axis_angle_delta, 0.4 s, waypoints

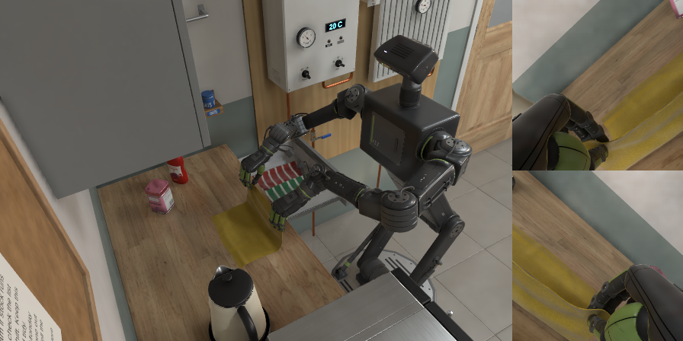R 535 -214 1017, 25 3 -97, 96 10 25, 0, tips 16 46 121, 22 56 125, 4 54 124, -13 52 122, -28 54 109. L 539 13 1017, 23 -2 -97, -97 10 -24, 0, tips 15 -45 122, 21 -56 125, 5 -53 124, -13 -51 122, -27 -52 109. Base. Camera 938 860 2002, -29 -73 -62, -89 44 -9

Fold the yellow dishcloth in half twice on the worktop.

right position: 2.7 0.1 1.3; rotation: -0.07 1.00 0.01 5.4; thumb: 0.2 1.7 -0.9; index: -0.2 -1.3 -0.6; middle: 0.0 -0.4 -0.2; ring: 0.0 0.0 0.0; little: 0.0 0.0 0.0
left position: 2.6 0.1 1.2; rotation: 0.09 1.00 0.00 5.5; thumb: 0.3 -2.1 -1.1; index: -0.1 1.4 -0.6; middle: 0.0 0.6 -0.3; ring: 0.0 0.0 0.0; little: 0.0 0.0 0.0
base: 0.0 0.0 0.0
